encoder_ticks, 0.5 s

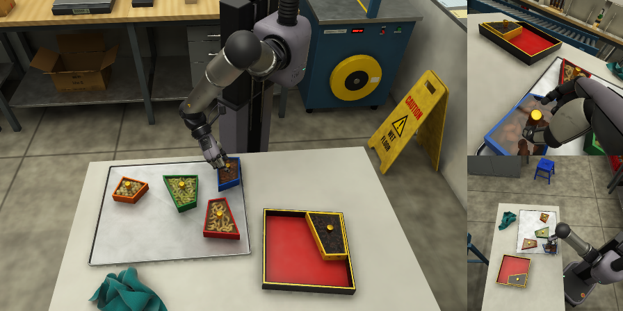R joints 150 41 -95 134 -87 79 54, 141 -414 62, 35 36 -87, 73 -69 0, 26, tips 12 13 104, 12 66 105, 5 36 62, -9 34 55. Torso joints 730. Base. Camera 660 -978 894, -45 52 -72, 76 65 0
3754,2519,970,3571,1057,2948,2659,26,12,13,104,12,66,105,5,36,62,-9,34,55,730,0,0,2048

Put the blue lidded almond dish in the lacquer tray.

3756,2548,989,3561,1075,2935,2640,15,13,19,104,12,57,105,5,36,62,-9,34,55,730,0,0,2048
